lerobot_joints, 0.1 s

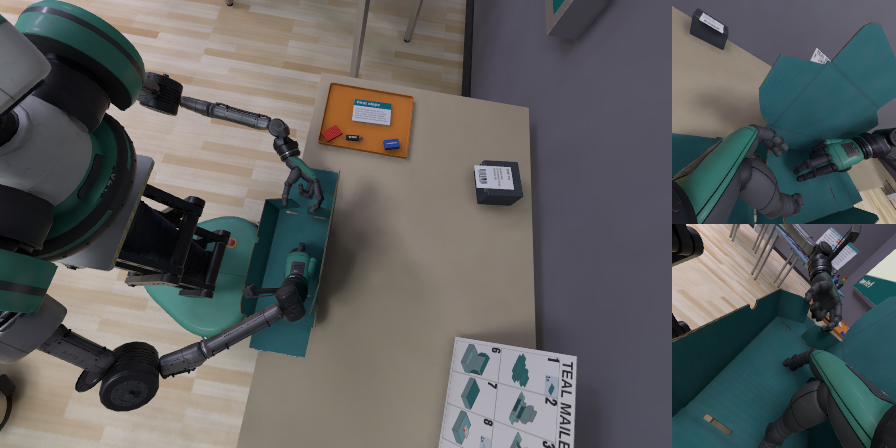R joints 39 26 -54 79 79 -64 -66, 446 -27 794, 2 5 -100, -8 100 5, 96, tips 15 -17 120, 24 104 125, 6 107 125, -10 40 66, -21 39 60. L joints -8 25 -1 101 88 -51 12, 423 137 871, -6 -94 -33, -99 1 17, 62, tips 15 -8 124, 23 -86 125, 7 -85 125, -10 -40 66, -21 -39 60. Torso joints 318. Base. Camera 538 -208 1756, -1 33 -94, 98 17 5
{"right_j1.pos": 39.3, "right_j2.pos": 26.1, "right_j3.pos": -53.8, "right_j4.pos": 78.8, "right_j5.pos": 78.9, "right_j6.pos": -64.1, "right_j7.pos": -65.7, "right_grip.pos": 100, "right_thumb_x.pos": 14.6, "right_thumb_y.pos": -16.6, "right_thumb_z.pos": 119.8, "right_index_x.pos": 23.7, "right_index_y.pos": 104.3, "right_index_z.pos": 124.8, "right_middle_x.pos": 6.1, "right_middle_y.pos": 106.6, "right_middle_z.pos": 125.3, "right_ring_x.pos": -9.9, "right_ring_y.pos": 39.9, "right_ring_z.pos": 66.2, "right_little_x.pos": -21.4, "right_little_y.pos": 39.5, "right_little_z.pos": 60.0, "left_j1.pos": -7.9, "left_j2.pos": 25.3, "left_j3.pos": -1.1, "left_j4.pos": 100.9, "left_j5.pos": 87.9, "left_j6.pos": -51.4, "left_j7.pos": 12.2, "left_grip.pos": 65, "left_thumb_x.pos": 15.0, "left_thumb_y.pos": -7.8, "left_thumb_z.pos": 124.3, "left_index_x.pos": 23.4, "left_index_y.pos": -85.7, "left_index_z.pos": 125.3, "left_middle_x.pos": 7.1, "left_middle_y.pos": -84.7, "left_middle_z.pos": 125.4, "left_ring_x.pos": -10.4, "left_ring_y.pos": -40.4, "left_ring_z.pos": 66.3, "left_little_x.pos": -21.5, "left_little_y.pos": -38.8, "left_little_z.pos": 60.0, "t1.pos": 318.3, "forward.pos": 0.0, "left.pos": 0.0, "turn_left.pos": 0.0}

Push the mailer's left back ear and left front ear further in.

{"right_j1.pos": 39.8, "right_j2.pos": 25.4, "right_j3.pos": -55.3, "right_j4.pos": 77.1, "right_j5.pos": 77.1, "right_j6.pos": -64.7, "right_j7.pos": -64.9, "right_grip.pos": 100, "right_thumb_x.pos": 15.4, "right_thumb_y.pos": -16.0, "right_thumb_z.pos": 120.7, "right_index_x.pos": 23.9, "right_index_y.pos": 106.0, "right_index_z.pos": 124.0, "right_middle_x.pos": 7.1, "right_middle_y.pos": 100.1, "right_middle_z.pos": 127.5, "right_ring_x.pos": -10.0, "right_ring_y.pos": 40.0, "right_ring_z.pos": 66.7, "right_little_x.pos": -20.8, "right_little_y.pos": 39.2, "right_little_z.pos": 60.4, "left_j1.pos": -9.0, "left_j2.pos": 24.3, "left_j3.pos": 0.0, "left_j4.pos": 101.4, "left_j5.pos": 89.4, "left_j6.pos": -50.9, "left_j7.pos": 7.9, "left_grip.pos": 65, "left_thumb_x.pos": 14.7, "left_thumb_y.pos": -7.2, "left_thumb_z.pos": 124.3, "left_index_x.pos": 23.1, "left_index_y.pos": -85.4, "left_index_z.pos": 125.3, "left_middle_x.pos": 6.1, "left_middle_y.pos": -86.4, "left_middle_z.pos": 125.4, "left_ring_x.pos": -10.5, "left_ring_y.pos": -40.4, "left_ring_z.pos": 66.2, "left_little_x.pos": -21.0, "left_little_y.pos": -38.8, "left_little_z.pos": 60.3, "t1.pos": 317.7, "forward.pos": -0.1, "left.pos": -0.1, "turn_left.pos": 0.0}
